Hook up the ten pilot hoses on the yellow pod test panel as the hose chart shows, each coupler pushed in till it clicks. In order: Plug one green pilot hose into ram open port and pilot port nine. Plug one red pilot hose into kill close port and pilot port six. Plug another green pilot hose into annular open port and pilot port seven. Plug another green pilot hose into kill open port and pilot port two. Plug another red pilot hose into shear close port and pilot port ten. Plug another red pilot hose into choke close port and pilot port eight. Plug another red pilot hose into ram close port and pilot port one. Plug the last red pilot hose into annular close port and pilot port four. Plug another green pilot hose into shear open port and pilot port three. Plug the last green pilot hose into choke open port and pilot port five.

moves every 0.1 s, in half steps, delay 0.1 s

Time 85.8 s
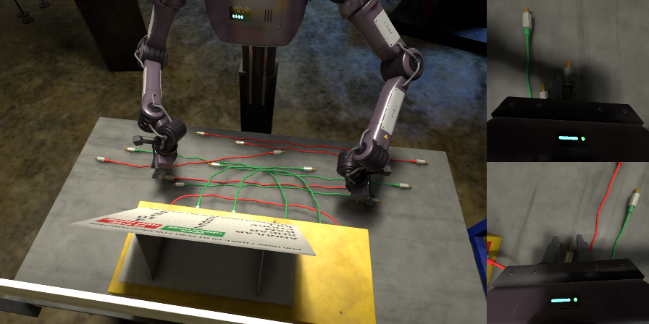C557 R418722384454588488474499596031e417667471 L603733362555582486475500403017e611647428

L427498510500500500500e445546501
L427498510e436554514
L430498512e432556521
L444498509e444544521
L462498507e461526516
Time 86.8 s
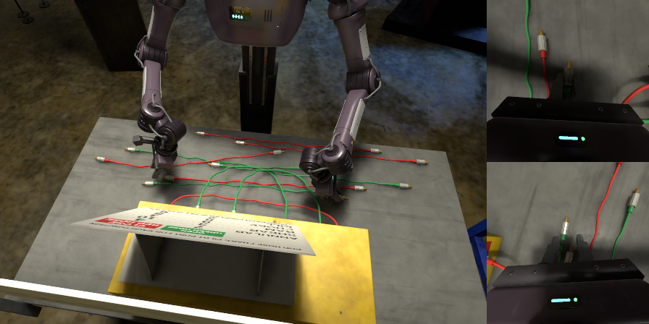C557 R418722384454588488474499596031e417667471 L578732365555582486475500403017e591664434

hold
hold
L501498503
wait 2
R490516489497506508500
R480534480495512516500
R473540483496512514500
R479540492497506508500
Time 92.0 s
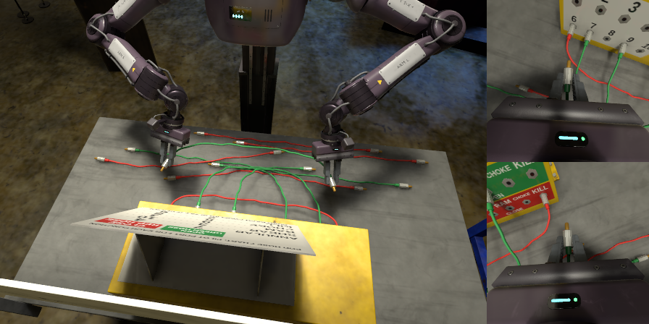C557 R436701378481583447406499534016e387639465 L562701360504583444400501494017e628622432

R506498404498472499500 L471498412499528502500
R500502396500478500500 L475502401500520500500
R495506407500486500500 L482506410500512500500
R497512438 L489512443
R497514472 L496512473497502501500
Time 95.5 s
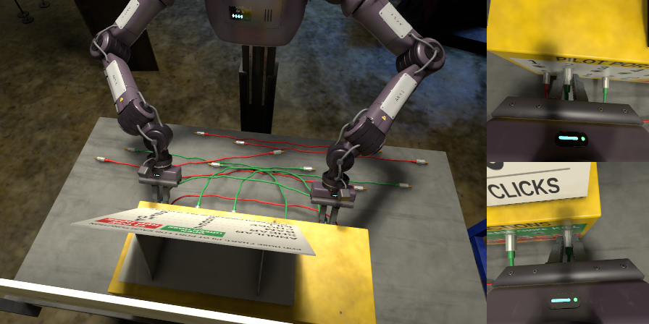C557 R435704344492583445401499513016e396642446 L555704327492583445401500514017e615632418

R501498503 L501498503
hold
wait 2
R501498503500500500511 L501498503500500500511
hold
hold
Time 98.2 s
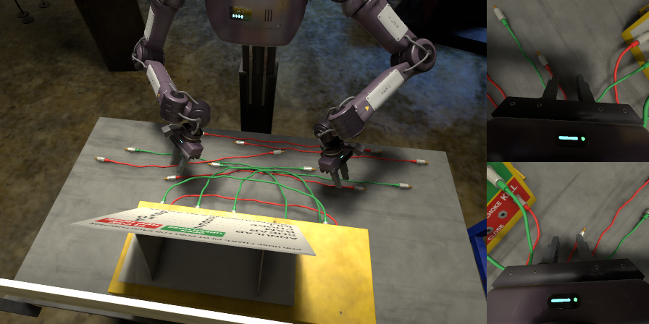C557 R439714384454583468443500582031e415666467 L580718373538587467435500424032e618640430

R502542527500526500500 L528518534503468502500e501468461
R500532522500520500500 L525510523502474501500e503470469
R500518514500512500500 L515506517502484501500e501484484
R500506507
hold
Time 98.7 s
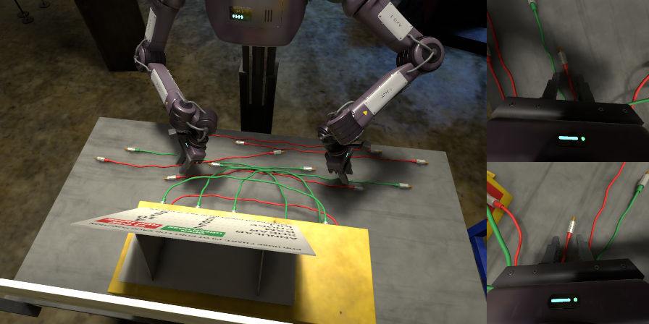C557 R440721389449583476457500590031e417666466 L585722378542588477451500413032e618634424

L499498502
L499498502500500500497
R491502499498506503500 L506500499498492499500e492488479
R483508496497514508500 L518504495497482493500e485470450
R477520495496520510500 L529510488496476491500e476470444
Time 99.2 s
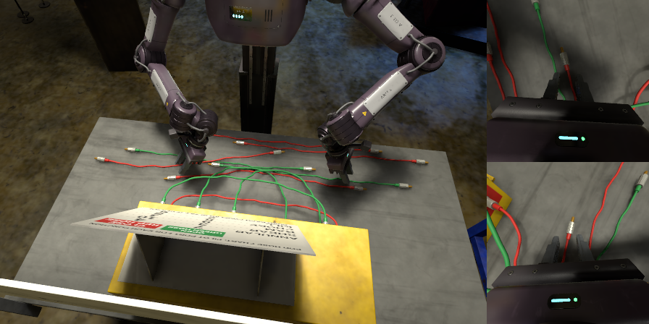C557 R439722388447581477460500592031e416666466 L586722378544587478455500411029e618633423

R475532491495522511500 L535520487495472490500e471486456
R475534494496518510500 L534530491496476491500e475502472
R479532499498510503500e487488475 L529536495497484493500
R485532502499504502500e484486480 L523538498498490496500
R489532502 L515536502
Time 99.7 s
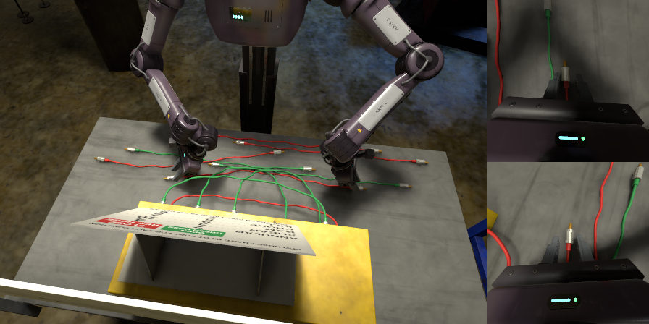C557 R433732387437576484474500597031e414663457 L596731375555582486475500403029e612631413

R493526500 L508530503
R494518501 L503520502
R496510502 L502510501
hold
R499506502501500498469 L499504502500500500472
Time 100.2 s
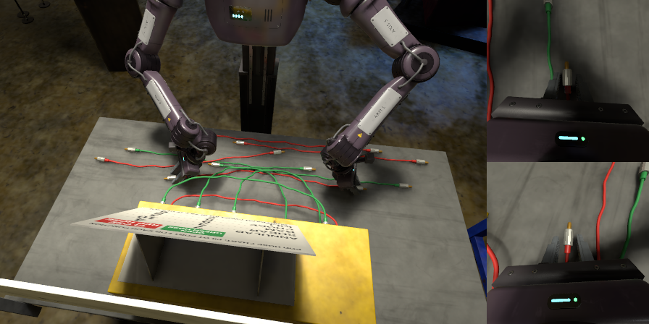C557 R432735386437576483475500597031e413662455 L597736375555582486475500403028e611633413

hold
hold
hold
hold
hold
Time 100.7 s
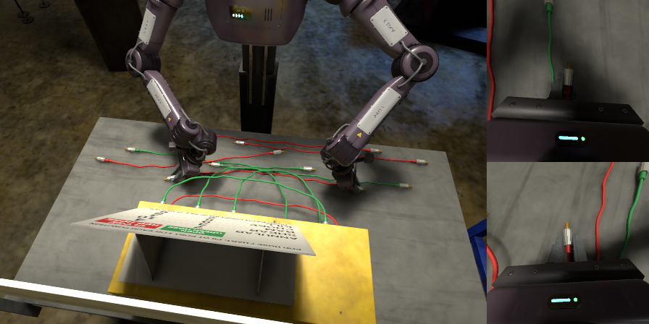C557 R432735387437576484475500597016e414662455 L597736375555582486475500403017e611633413

hold
hold
R499482516 L497482508499504502500
R498462537 L495462518499508502500
R490456567500498500500 L492454535500516500500
R484464592499498502500e462486578 L484462551500524500500
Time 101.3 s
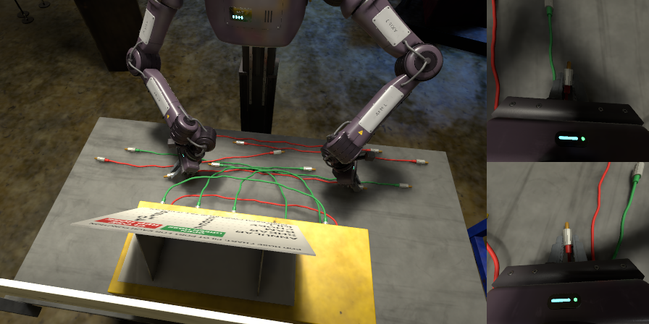C557 R432732389438577484474500597016e413663461 L596732376554583484472500404016e613631415

R480476594499498502500e451472566 L477476554500530500500
R481486578500496500500e454468546 L472486544500534500500
R495484537500492500500e473480523 L458486521500536500500
R514472497502488501500e495496504 L445478501500536500500
R535458470502480501500e513510491 L433470483500536500500
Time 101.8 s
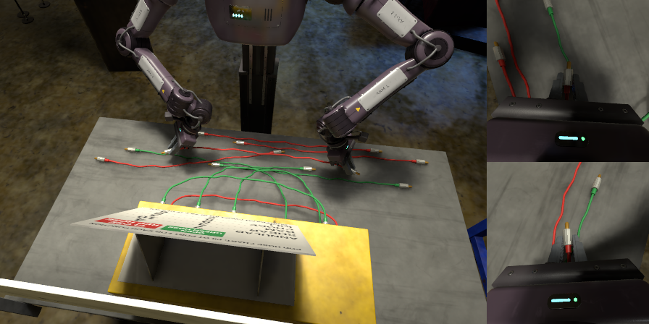C557 R428725409439577480470501595016e402657476 L589725387547583469446500416016e620627420

R551446457500472500500 L422462474500536500500
R561440449500466500500 L415458469500536500500
R563440445500464500500 L414456467498536499500
R563446443498464499500 L417460463498534499500e461494454
R559452441498464499500 L418466462500534500500e457472444
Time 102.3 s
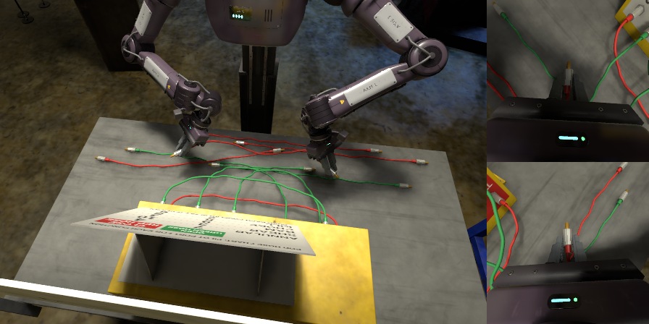C557 R442711397446577466446499584016e407661471 L568715380534583455420500440017e613629413

R557458441500462500500 L422470459500534500500e461464449
R553466443500464500500 L426474460500532500500
R549474446498464499500 L430482460500532500500
R549484446498462499500 L432488461499532502500
R547492445498462499500 L430492460501532503500
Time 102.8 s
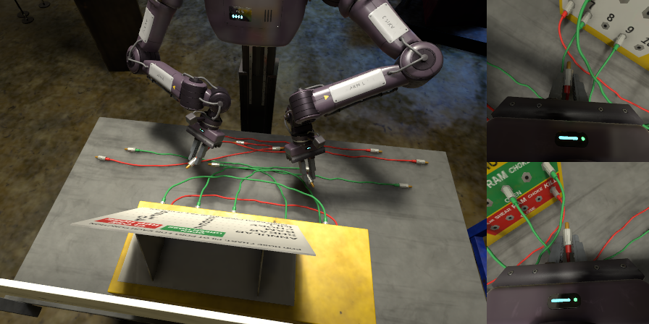C557 R459700379463576447418500557016e412661456 L545708367517582446404501471017e603622401

R548496443500464500500 L428496456501532503500
R552498441501464498500 L420498454500532500500
R556500438501464498500 L416498449500532500500
R548500433501464498500 L420498439499534502500
R539502432501468498500 L430500434499532502500
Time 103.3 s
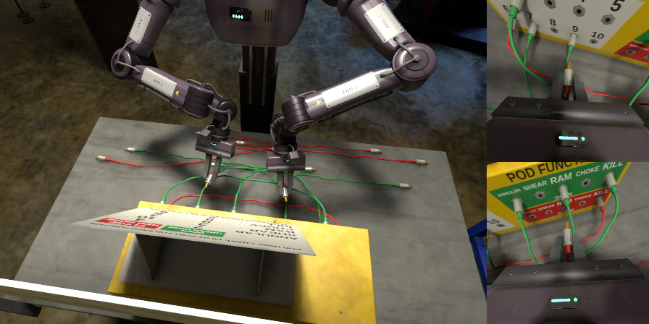C557 R472700363481576438404499529016e410650437 L526708355502583444400501498017e596619396

R521516445499480497500 L456510446499520502500
R508530462 L482520465
R499538476498498499500 L497526479
R498540485 L499528487
R498544489 L500530493500500500500
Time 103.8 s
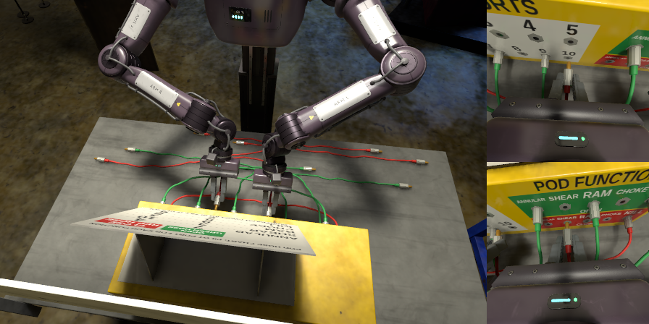C557 R477708349491577436401500513016e410638425 L515713341492583444401500513017e589620392

R498544489 L500530493
R498546492 L500530496
R499544494 L499530497
R499536497 L500524500
R500524500 L501514503
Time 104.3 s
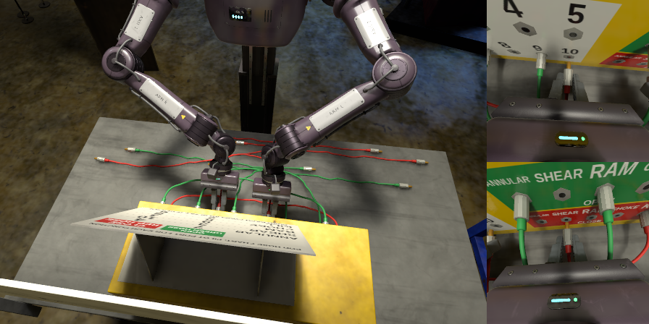C557 R476719346491577436401500514016e413639424 L515721340492583444401500513017e586623392

R501510503 L501506503
R500502504
hold
hold
hold
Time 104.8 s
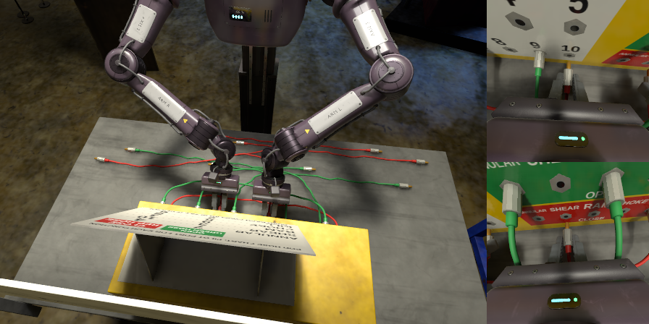C557 R476723346491577436401500513016e414639423 L515723339492583444401500514017e586624392

hold
L501498503
R502498501 L501498506
hold
hold
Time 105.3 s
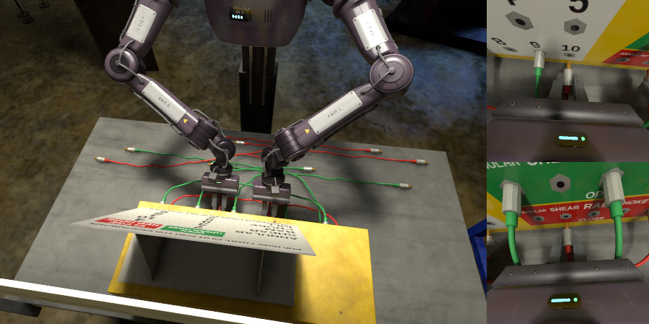C557 R476723345491577436401500513016e414639423 L515723340492583444401500514017e586624392

hold
hold
hold
R498498492 L498498489
R497498482 L496498476
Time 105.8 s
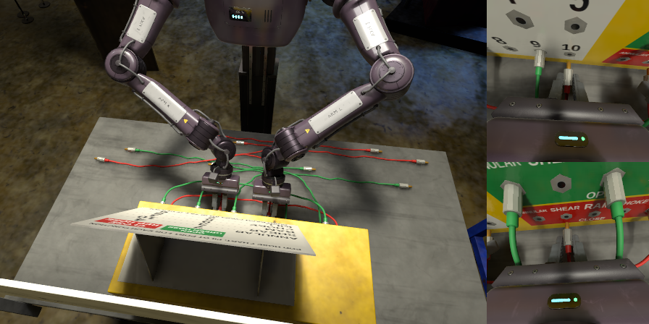C557 R476723345491577436401500514016e414639423 L515723339492583444401500513017e585624392

R496498476 L496498473
R496500476 L496498476
R496496476 L497494475497500501500
R496494469497500501500 L496494469
R496494462 L495492466
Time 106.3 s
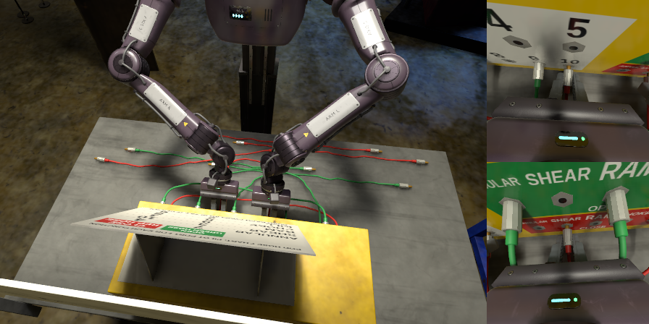C557 R476723340491577437401500513016e417639422 L515723334492583445401500514016e583624392

R494492458496500500500 L495490463494500501500
R493490460 L494490465
R495492471 L496492473
R498494485 L498496489
R499498497497502498500 L500498500496498502500
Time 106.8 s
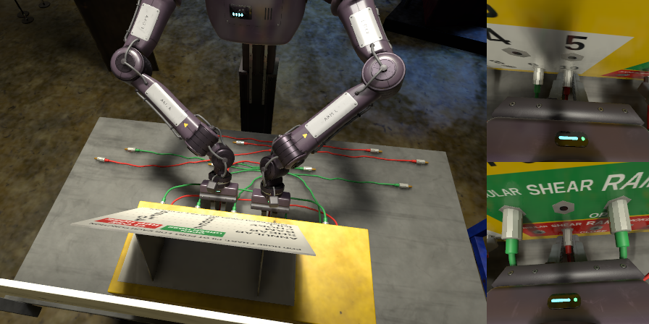C557 R475723339491577437401499513016e418639421 L514723332492583445401500514016e581624391

R500498500 L501498503
L501498503
hold
hold
R501498503500500500500 B500500500
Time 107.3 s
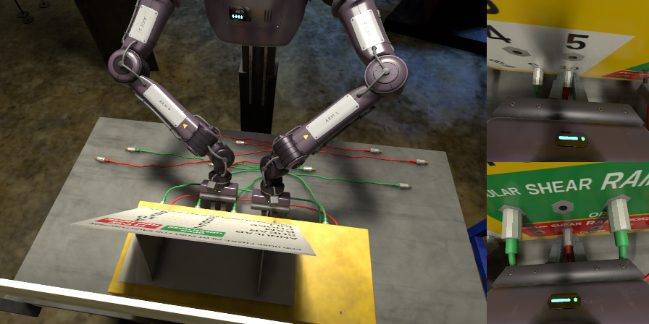C557 R475723339491577436401500513016e417639421 L514723332492582444401500513016e583624391

hold
hold
L499498502500500500500
R501498503
hold
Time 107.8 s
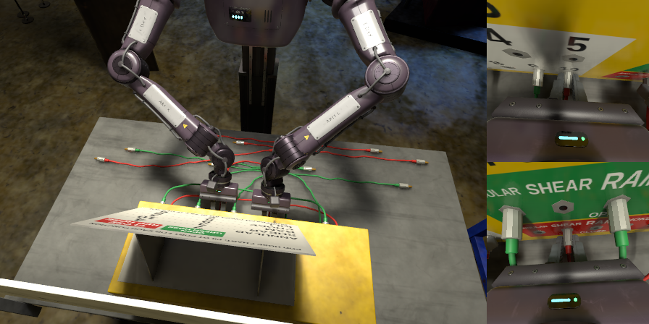C557 R475723339491577436401499513016e417639421 L514723331492582444401499514016e583624391

hold
hold
R501498503500500500511 L500500504500500500511
hold
hold
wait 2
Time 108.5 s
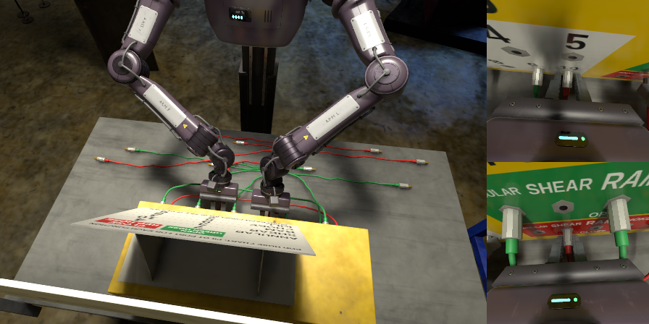C557 R475723339491577436401499513017e417639421 L514723332492582444401500514027e583624391

hold
R498496503 L502494504
R500476514498502499500 L502480511
R502456527 L507464523500498500500
R504444543 L518446542500488500500
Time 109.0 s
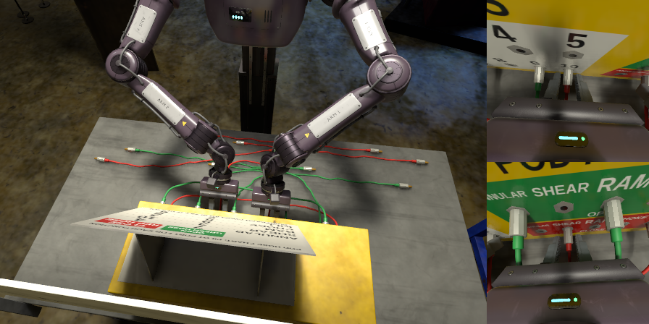C557 R476718342491576436401500514027e414638422 L515719334492582444401500513027e586622392

R506446546 L524442551500482500500
R504468531 L516462534500488500500e520512513
Le511530516
Le507538519
L501502498e507536519
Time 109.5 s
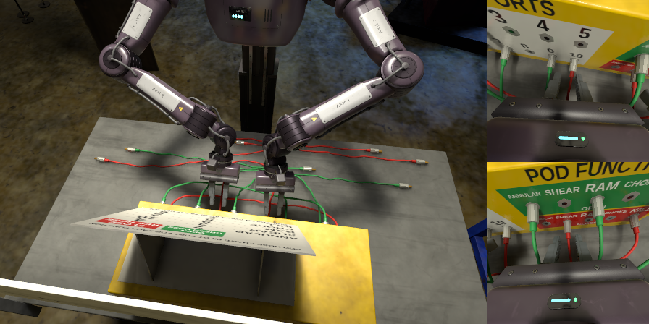C557 R477710348491576436401500514027e410638425 L518711341497582443400500505027e592624395

Le505528515
Re502520515
Re502534527
Re503532525
R500494507500502500504e504530524 L508492510498496499504
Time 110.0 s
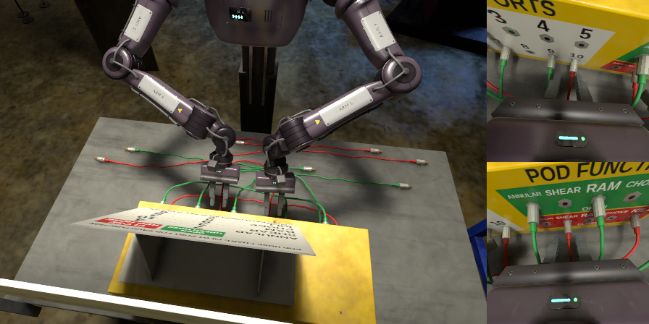C557 R477711348491576436401500514027e410642428 L518712341497582444400500505027e593629398

R500482526500510500500e503528525 L528474537498486499500
R500470545500516500500 L547462563496478500500
R498466558500522500500 L560472574487474499500
R495472563500524500500 L562490570481472497500
R493484562500524500500 L562502563477474495500
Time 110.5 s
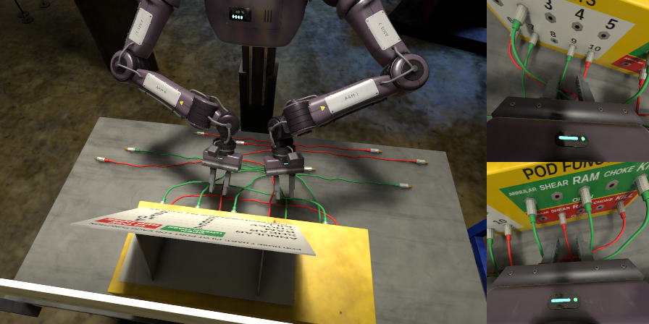C557 R477705358483577438404500527031e411650436 L529706354507578438401500488031e600631403

R490494560500526500500 L562508556477474495500
R489506562502528501500 L565514554478472493500
R488514563503528499500 L573516556481470493500
R485520569503530499500 L581518559489470495500
R483526572503534499500 L584518558497470498500
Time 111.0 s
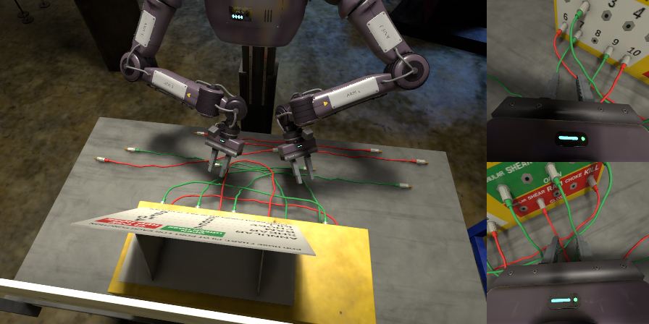C557 R473706377467578447415500553031e413659448 L550709371531564430408500460031e609639416

R482526569503534499500 L584518554505470503500
R481524564501534498500 L583518548512470508500
R481522559501532498500 L577518542515472510500
R482520555504530498500 L571516538517474511500
R483516549504528498500 L564514534516478512500
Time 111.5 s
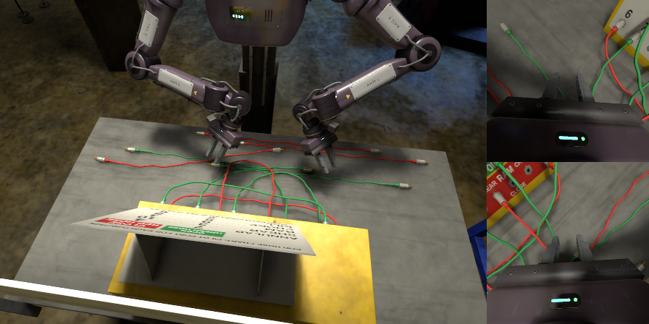C557 R469712392455579460434500575031e414662454 L571714382543572446421500438031e620637431

R484516544501524498500 L557512529513480513500
R481516545501526498500 L561512527513480513500
R479518548501528498500 L571514531513476513500e506508580
R478520553501532498500 L579516536510474514500e506494568
R478522557502534497500 L584516535510472511500e513482546
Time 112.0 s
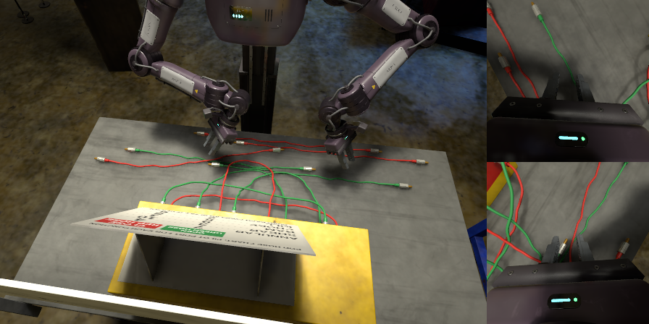C557 R464718407447581476458500591031e414664463 L591719391541585467438499421031e628636458

R478520553502532497500 L577514532506474509500e513472527
R482516539499524497500 L559510523504480505500
R487510525500514500500 L535506515502488501500
R492504512500506500500 L515500507
L502500504500498500500
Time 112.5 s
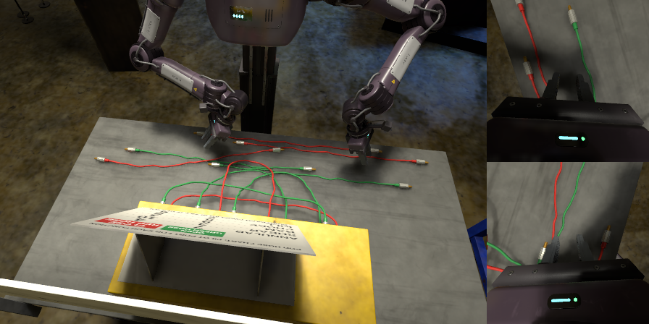C557 R460721416445582487476500597031e413665468 L605721396542588476451500413031e631630462

hold
hold
B497500500
B485500500
B469500500
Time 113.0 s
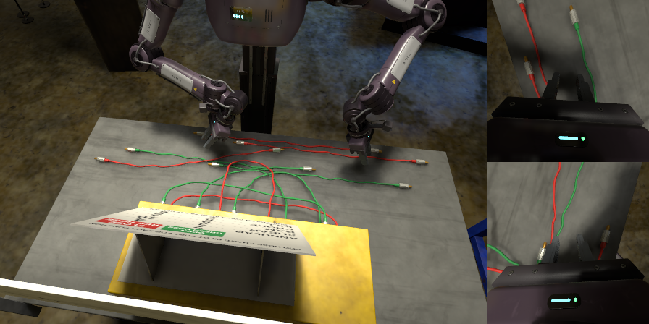C557 R460722417445582487477500597031e413665471 L605722398542588477451500413031e631629465

B458499500
B456499501
B462500501
B477500500
hold
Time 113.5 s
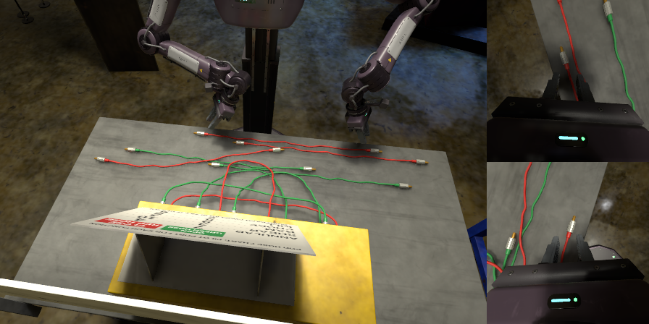C557 R463721440445582486476501597031e416665490 L609721421542588476451499413031e634629485

hold
hold
R498498503
hold
hold
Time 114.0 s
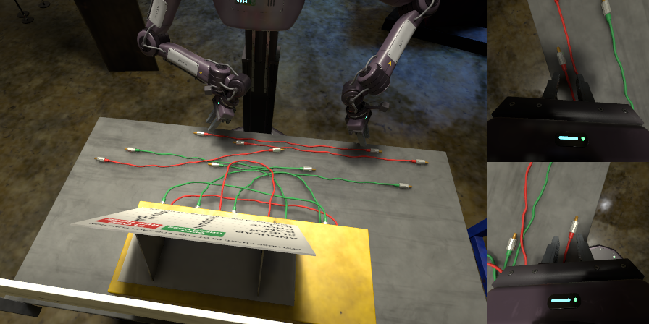C557 R463721437445582487476500597031e416665490 L608722418542588477451500413031e634629484

hold
hold
hold
hold
hold
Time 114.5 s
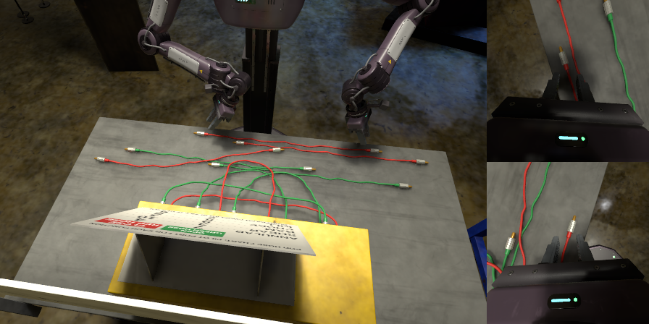C557 R463721437445582487476500597031e416665490 L608722418542588477451500413031e634629484

Re493494486
Re487490475
Re489488476
R497500501e492490479 L500498500500498500493
R490504501500508504500e498496485 L507500497499488497500
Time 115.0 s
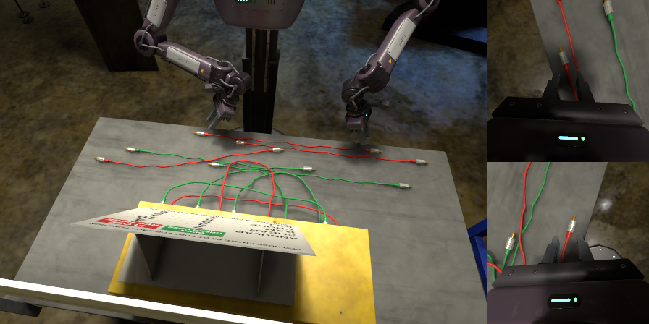C557 R463721437445582487476500597031e413662485 L608722418542588477452500412031e634630484

R483510501498516506500 L514500497497478493500
R478516500497518508500 L518502495495472492500
R476522501499518509500 L519508493497468493500e437590524
R477526499499516509500e509504489 L519516493498468492500e430586520
R478530500498512506500e506502487 L520522494499470490500e446560503
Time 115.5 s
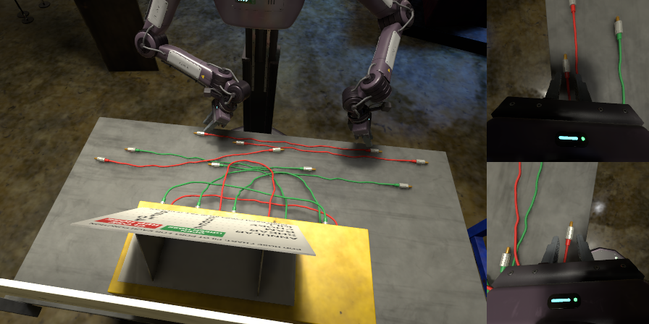C557 R458726437438578494491500600031e415663484 L613723416550585486474500404024e624645489

R483530501501508503500e504502498 L522530495500476493500e480524483
R487528501e504504505 L522536495499484494500e507496471
R492526502e503504507 L520538498499492497500e523480467
R492526505 L513536501e524476470
R495520504 L506526502
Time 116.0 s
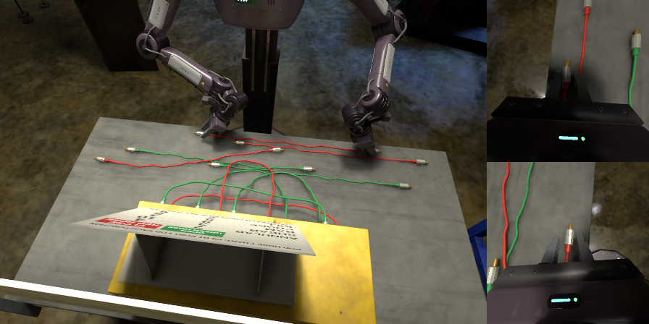C557 R454735437436577498496499600031e417664484 L619734415556583495490501401024e621650484

R496512502 L503516502
L501514503
L501514503502500501500
R497506501500500500469 L501512503502500501476
hold
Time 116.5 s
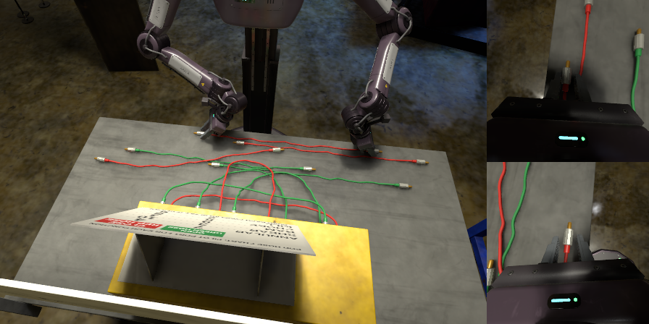C557 R454735437436577497496500600031e417664483 L619735414557582493490499401024e622648482

hold
hold
hold
hold
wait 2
R497484486500492500500 L489492495506508502500
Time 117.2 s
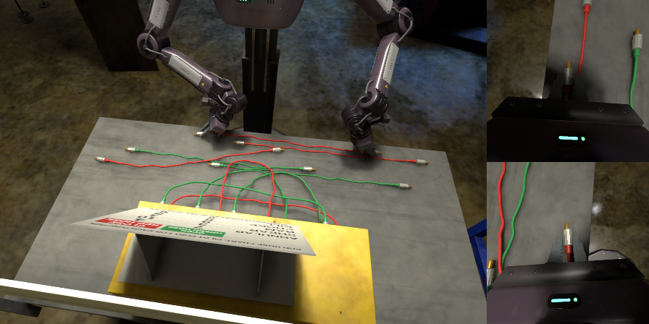C557 R454735437436577497496500600016e417664483 L619735414557582492490498401017e623648482

R495462471500482500500 L476468482506518502500
R496444457500476500500 L459446464502528501500
R496440455500472500500 L447438461500534500500
R497442456500470500500 L439438461498536499500
R497448456498468499500 L437444462501536498500
